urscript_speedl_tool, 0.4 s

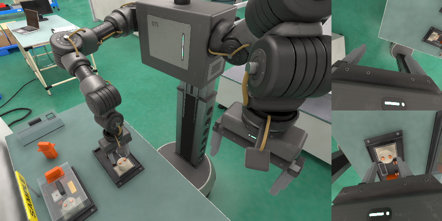R -197 626 447, 0 100 0, -75 0 -67, 56. L 141 313 196, 0 100 0, -74 0 68, 110. Base. Camera 719, -1 65 76, 100 2 0

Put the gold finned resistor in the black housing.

speedl(in_tool([-0.162, -0.022, -0.016, -0.01, 0.00, -0.03]), a=5) # right
rq_move(126) # right
speedl(in_tool([0.000, 0.000, 0.000, 0.00, 0.00, 0.00]), a=5) # left
rq_move(0) # left
set_base([0.000, 0.000, 0.000])
